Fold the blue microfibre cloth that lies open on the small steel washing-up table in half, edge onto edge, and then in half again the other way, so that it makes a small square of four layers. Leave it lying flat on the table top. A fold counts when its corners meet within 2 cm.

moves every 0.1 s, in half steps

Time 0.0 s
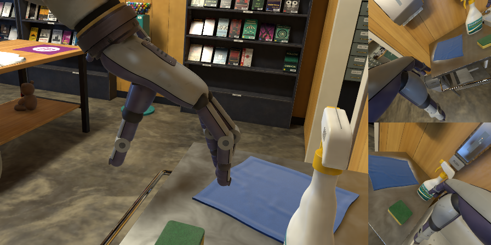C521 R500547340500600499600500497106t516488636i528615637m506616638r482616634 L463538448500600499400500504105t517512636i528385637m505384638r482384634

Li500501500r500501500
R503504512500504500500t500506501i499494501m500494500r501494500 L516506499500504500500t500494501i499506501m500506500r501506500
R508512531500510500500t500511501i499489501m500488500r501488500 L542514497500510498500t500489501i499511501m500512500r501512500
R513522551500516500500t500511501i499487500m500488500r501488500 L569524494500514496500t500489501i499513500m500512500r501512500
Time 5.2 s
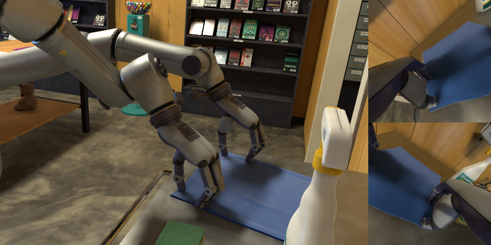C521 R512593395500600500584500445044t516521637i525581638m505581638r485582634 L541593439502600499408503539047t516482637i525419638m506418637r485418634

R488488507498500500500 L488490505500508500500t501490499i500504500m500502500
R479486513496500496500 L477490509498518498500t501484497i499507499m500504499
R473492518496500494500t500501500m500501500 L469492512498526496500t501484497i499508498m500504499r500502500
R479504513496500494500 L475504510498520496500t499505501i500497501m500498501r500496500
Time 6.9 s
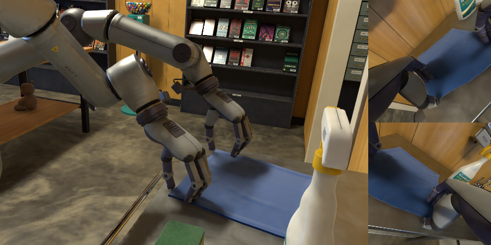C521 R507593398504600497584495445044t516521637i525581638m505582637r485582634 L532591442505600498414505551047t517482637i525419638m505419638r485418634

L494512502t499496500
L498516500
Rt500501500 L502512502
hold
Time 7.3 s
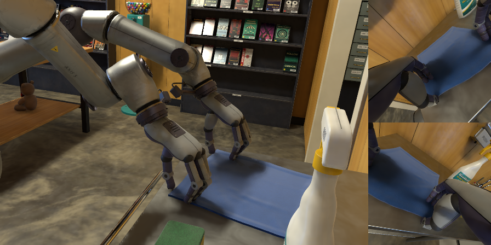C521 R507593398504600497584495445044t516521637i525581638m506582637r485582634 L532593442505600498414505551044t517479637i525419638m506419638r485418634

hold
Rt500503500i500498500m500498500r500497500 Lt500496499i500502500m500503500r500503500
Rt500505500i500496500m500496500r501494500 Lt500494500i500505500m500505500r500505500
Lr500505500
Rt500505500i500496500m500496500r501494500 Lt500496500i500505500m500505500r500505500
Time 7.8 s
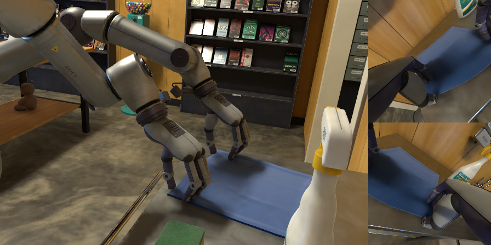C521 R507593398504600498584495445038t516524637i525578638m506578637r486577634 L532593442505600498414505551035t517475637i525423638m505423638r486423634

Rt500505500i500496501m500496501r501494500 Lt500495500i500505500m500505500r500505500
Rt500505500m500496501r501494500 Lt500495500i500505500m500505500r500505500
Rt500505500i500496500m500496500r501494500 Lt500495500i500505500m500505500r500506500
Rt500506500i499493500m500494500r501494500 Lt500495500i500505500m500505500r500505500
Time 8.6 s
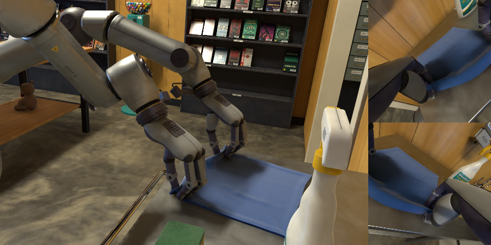C521 R507593398504600497584495445018t516533637i524566638m505567638r487562634 L532593442505600498414505551013t517464637i524435638m506435638r487436634

Rt500507500i499494500m500495500r501494500 Lt500494500i500505500m500505500r500505500
Rt500507499i499493499m500495500r501494500 Lt499494500i500505500m500505500r500506500
Rt500507499i499493499m500495500r501494500 Lt499494500i499505500m500505500r500506500
Rt500507499i499494499m500495500r500495500 Lt500494499i499506499m500505500r500506500
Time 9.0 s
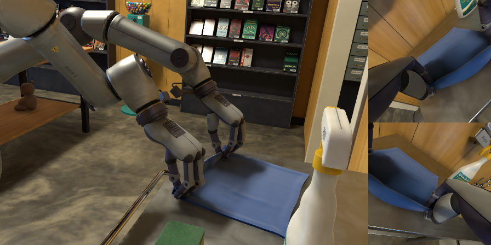C521 R507593398505600497584495445005t517539637i523560638m505561638r488555634 L532593442505600498414506551003t517460638i523439639m505440638r488443634

Ri499494500m500495500 Lt500492499i499507499m500505500r501506500
Rt500502499i500499499m500495500 Lt500496499i499507499m500506500
Ri500499499m500494500 Lt500491497i500505498m500503498
Rt500502499m500494500 Lt502477492i499513495m500507496
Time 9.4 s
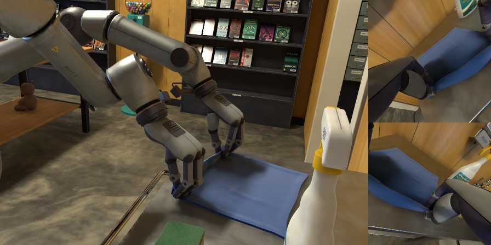C521 R507593398505600497584494445004t517537637i523559638m506557639r488553634 L532593442505600498414506551002t516460638i523441639m505442639r488448634

Rt500508498i500495499m500498499 Lt504464485i498519491m500510494
Rt502521494i499488496m500496497 Lt504461482i498522490m500512494
Rt503532487i498481492m500493494 Lt504462483
Rt504535484i498479490m500490494
hold
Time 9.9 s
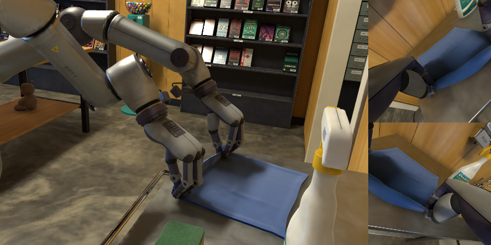C521 R507593398505600497584495445000t517541637i523558638m506557638r488553634 L532593442505600498414505551000t517458638i523440639m506442638r488448634

hold
hold
hold
hold
Rt504533485
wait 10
R500502500 L498504500
R500494500 L498494500
R500484500 L498484500
R502472500 L500472498
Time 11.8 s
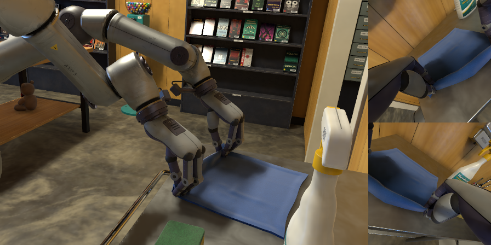C521 R507591398504600497584495445000t517541637i523558638m505557638r488553634 L532591442505600498414505551000t517457638i523440639m505442639r488448634

R502468502 L500468498
R500478500 L500478498
L500492500
hold
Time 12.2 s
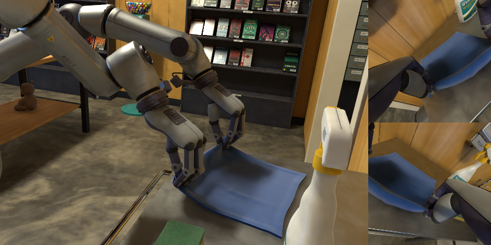C521 R507587398504600497584495445000t517541637i523558638m506557638r488553634 L532587442505600498414505551000t517457638i523440639m506442639r488448634

hold
hold
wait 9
R490496501502496500500 L482496503500494502500
R476492502502490502500 L461492508500490502500
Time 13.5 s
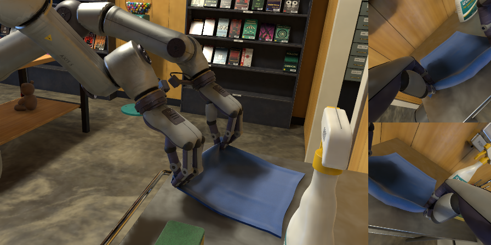C521 R505586399504600498585495447000t517541637i523558638m506557638r488553634 L529587442504600498413504548000t517457638i523440639m505442639r488448634

R464484502502486504500 L443482512502486502500
R458476503502484504500 L433476516504484504500
R458462503502484504500 L431460514502484504500
R464454504502486506500 L441452512502486504500
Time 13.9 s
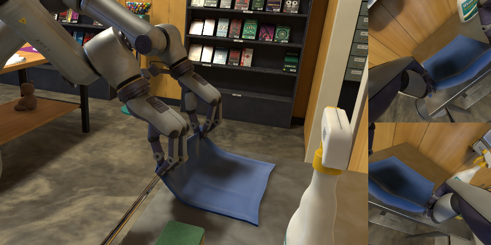C521 R497580399501600499590498457000t517541637i523558638m506557638r488553634 L515580446502600499408502538000t517457638i523440639m505442639r488448634

R474450500502490504500 L457450507502490504500
R486456501502494502500 L476456504
R494474500 L490474501500498502500
hold
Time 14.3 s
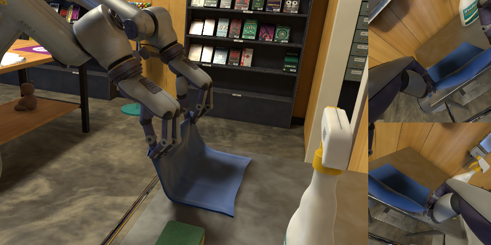C521 R494572400500600500592500461000t517541637i523558638m505557638r488553634 L510572447500600500406500535000t517457638i523440639m506442639r488448634

R502500500
hold
hold
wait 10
R512486497 L514484497
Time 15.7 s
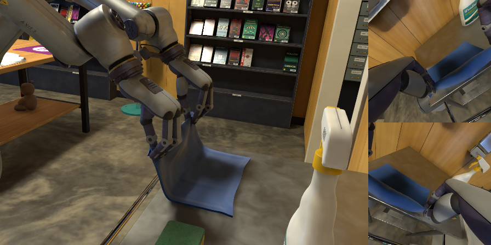C521 R494572400500600500592500461000t517541637i523558638m505557638r488553634 L511572447500600500406500535000t517457638i523440639m505442639r488448634

R531472492 L530470494
R551470487 L551470489
R563480488 L563482486
R567506486 L567508484
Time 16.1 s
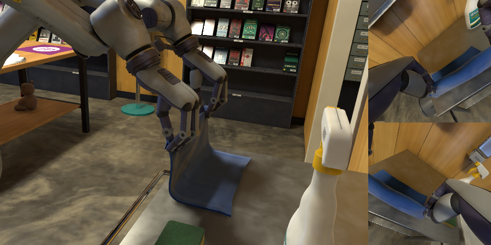C521 R504567397500600500592500461000t517541637i523558638m506557638r488553634 L521567444500600500406500535000t517457638i523440639m505442639r488448634

R561536486 L561534488
R551558487 L549558491
R539566492 L537568492
R526562496 L526562494
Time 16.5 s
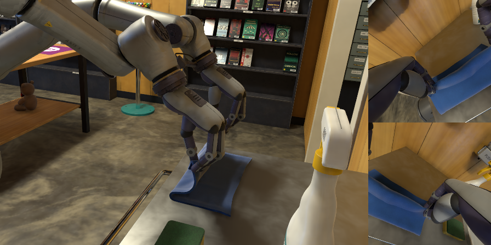C521 R515577395500600500592500461000t517541637i523558638m505557638r488553634 L531578442500600500406500535000t517457638i523440639m506442639r488448634

R516554495 L518552495
R510540497 L512538497
R506526498 L506528498
R502512500 L502514500
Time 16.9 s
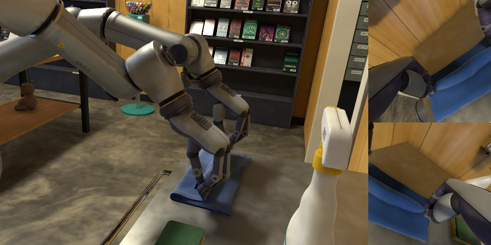C521 R518587394500600500592500461000t517541637i523558638m505557638r488553634 L534587441500600500406500535000t517457638i523440639m505442639r488448634

hold
hold
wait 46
Rt503530487i499482492m500492496r500502500 Lt504467485i498520492m500510495r500498500
Rt501513494i500497497m500504498r499507500 Lt502486493i500505497m500498498r499493500
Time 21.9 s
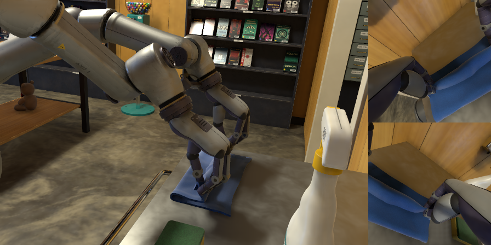C521 R518587394500600500592500461000t518541637i523558638m506557638r488554634 L534587441500600500406500535000t517457638i523440639m505442639r488447634

Rt499490499i501515500m500519500r498527502 Lt500512499i501486499m500483499r498472502
Rt499480500i502525501m500524501r498526500 Lt500523499i502480499m500478499r498473500
Rt499476501i502521499m500520500r498520500 Lt500525500i502480499m500479500r498480499
Rt499485501i501512499m500510500r499507498 Lt500516500m500489500r499492498
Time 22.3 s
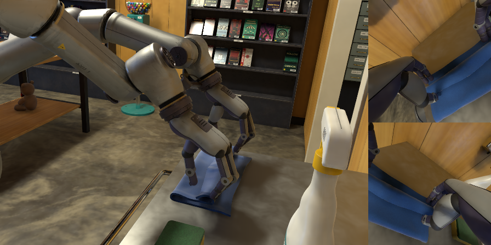C521 R518587394500600500592500461042t517523637i525581638m506581638r486580635 L534587441500600500406500535041t517478637i525420638m505419638r486420634

Rt500495500i500502499r500503499 Lt500504500i500496500m500497500
hold
Rt500501500
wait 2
R502500500 L502500498
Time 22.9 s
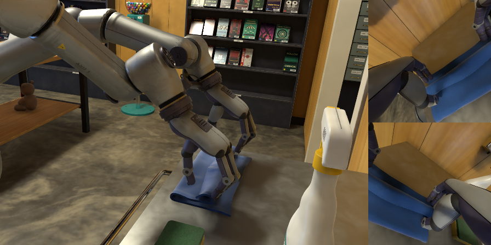C521 R518587394500600500592500461045t517521637i525582638m505582638r485582634 L534587441500600500406500535044t517479637i525419638m505418638r485418634

R506502498 L506500498
R510504495 L510502497498500496500
R518504493 L516504493497500492500
R527502492 L525504492497500490500
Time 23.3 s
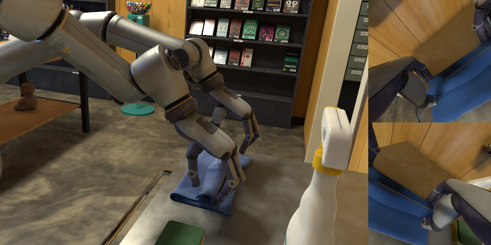C521 R521588393500600500592500461045t517521637i525582638m506582638r485582634 L537588440504600498406504535044t517479637i525419638m506418638r485418634

R531500488 L531502490497500490500
R535496486 L535498486497500490500
R537490486 L533490486497500490500
R531480490 L529478490497500490500
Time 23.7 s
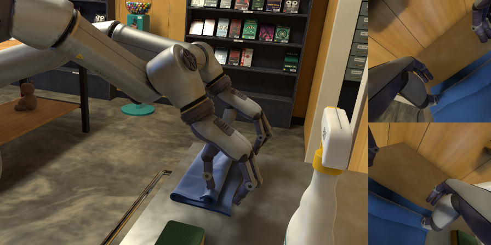C521 R528586390500600500592500461045t517521637i525582638m505582638r485582634 L545586437511599496407512535044t517479637i525419638m506418638r485418634

R520470493500494502500 L518468495497500492500
R506466496502484504500 L498462504500500500500
R494470498502470506500 L477456517502500506500
R484474497502454506500 L456452529503500510500
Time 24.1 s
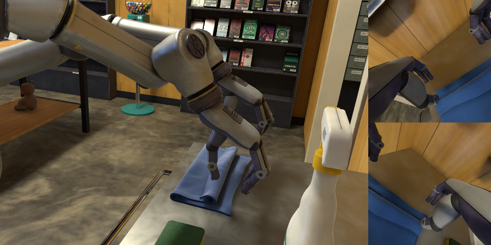C521 R529580389496600501597504477045t517521637i525582638m505582638r485582634 L543578439510599496407511535044t517479637i525419638m505418638r485418634

R480480499502444504500 L441452538503500510500
R480484499502440504500 L433458542503500510500
R480490499500438502500 L429466548505500512500
R480494499500438500500 L431472548505500510500
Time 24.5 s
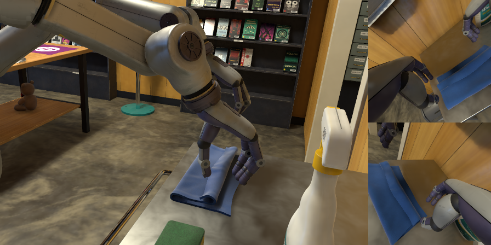C521 R524577389494600498597506522045t517521637i525582638m505582638r485582634 L528569449503600499406503535044t517479637i525419638m505418638r485418634

R478494499502438500500 L429472548503500508500
R476498498502438500500 L427474547
R476498498502438498500 L425476547
R478500499504438496500 L427480549
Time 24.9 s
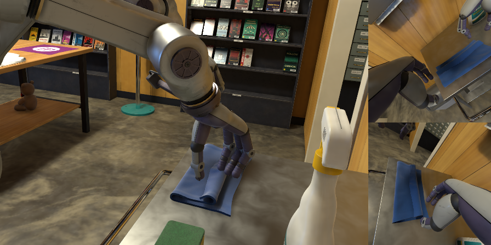C521 R520576388497600497577504563045t517521637i525582638m506582638r485582634 L512564460501600500406501535044t517479637i525419638m506418638r485418634

R478504499506438496500 L435484544
R478508497508438497500 L450488535
R480514499508442497500 L467492522
R484520499510454497500 L485496509
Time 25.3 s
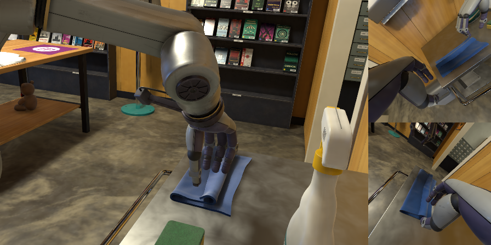C521 R516578388502600502544498590045t517521637i525582638m505582638r485582634 L502561466501600500406500535044t517479637i525419638m506418638r485418634

R488518497508470499500
R494510498504486500500 L500500500
hold
hold
hold
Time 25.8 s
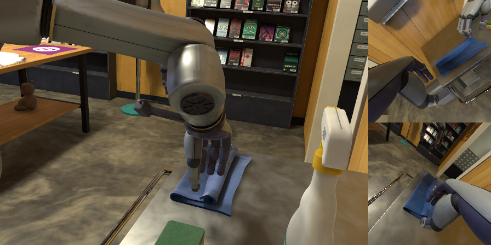C521 R515580388502600505535495594045t517521637i525582638m505582638r485582634 L502561467500600500406500535044t517479637i525419638m506418638r485418634

hold
R499504522498506498500
R497506546496510496500
R498506562494514496500
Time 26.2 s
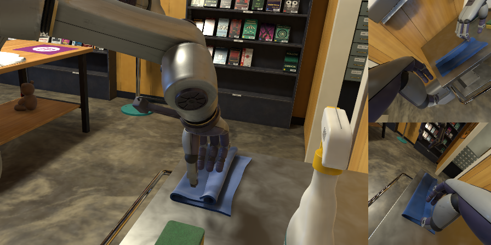C521 R514581394504600503539496592045t516521637i525582638m505582638r485582634 L502561466500600500406500535044t517479637i525419638m506418638r485418634

R498508568494516496500
R497510574494516494500
R499514574494516494500
R501520574492516493500
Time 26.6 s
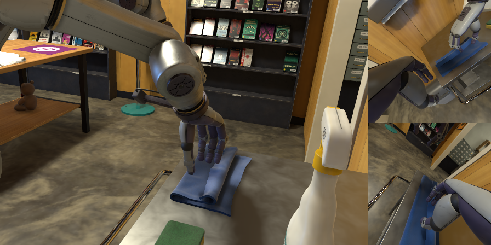C521 R515584410507600498550498586045t516521637i525582638m506582638r485582634 L502561466500600500406500535044t517479637i525419638m505418638r485418634

R506524569492516493500
R523524550494514496500
R542522527496510496500
R558514502496504496500
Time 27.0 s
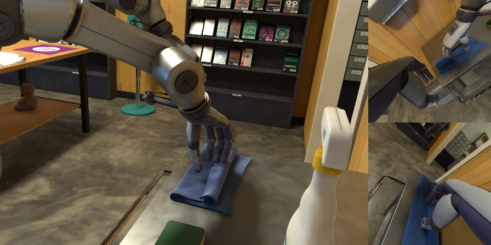C521 R521588419510599493558500582045t517521637i525582638m506582638r485582634 L502561466500600500406500535044t517479637i525419638m506418638r485418634

R567504484
R570500474498500496500
R570500474496500494500
R564496474497500492500
